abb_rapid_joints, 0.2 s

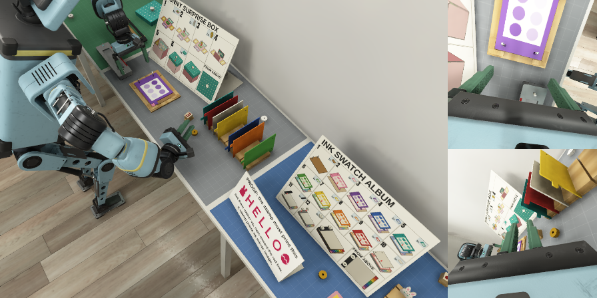R joints 40 120 -72 108 -119 -66 76, 378 -538 110, 87 48 -10, 23 -58 -78, 19. L joints 129 6 -98 104 -83 66 7, 392 -104 64, 0 -26 -97, -100 0 0, 110. Torso joints 380. Base. Camera 7 -1226 1168, 33 42 -84, 79 -61 0
T_ROB_R: MoveAbsJ [39.8,119.6,-71.9,108.3,-118.8,-65.7,76.3], vmax, fine, tool0;
T_ROB_R: g_MoveTo 18.6;
T_ROB_L: MoveAbsJ [129.4,5.6,-97.8,103.6,-83.1,66.3,7.3], vmax, fine, tool0;
T_ROB_L: g_MoveTo 110.0;
Set_torso [380.5];
Set_base [0.0,0.0,0.0];

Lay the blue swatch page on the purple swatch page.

T_ROB_R: MoveAbsJ [42.6,117.7,-75.1,106.2,-115.2,-66.7,66.8], vmax, fine, tool0;
